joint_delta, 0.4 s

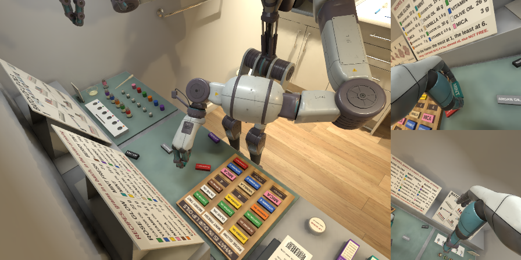R joints 90 32 -43 107 53 -113 50, 697 -121 547, 0 0 -100, 100 0 0, 119, tips 21 -13 152, 30 130 154, 6 130 155. L joints 69 43 -77 111 27 -88 92, 670 148 91, 1 -2 -100, -91 -42 0, 34, tips 22 -20 153, 22 -93 154, 9 -56 79. Torso joints 545. Camera 1001 579 782, -47 -52 -71, -71 70 -4

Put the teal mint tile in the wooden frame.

R499500499500500500500500 L456545564488533324719485t501486498i501514498m500500500
